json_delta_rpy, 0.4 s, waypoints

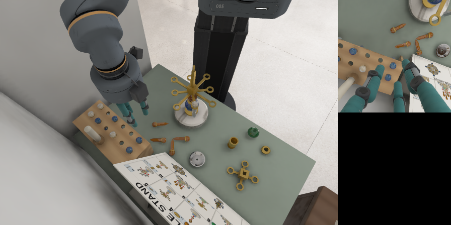R 554 -218 231, -1 0 -100, -57 82 1, 40. Base. Camera 792 -32 706, -48 -17 -86, -21 97 -7

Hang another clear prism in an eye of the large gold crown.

{"arm": {"position": {"x": 25.2, "y": -100.2, "z": -30.2}, "rotation": {"roll": -0.1, "pitch": -0.4, "yaw": 0.7}}}
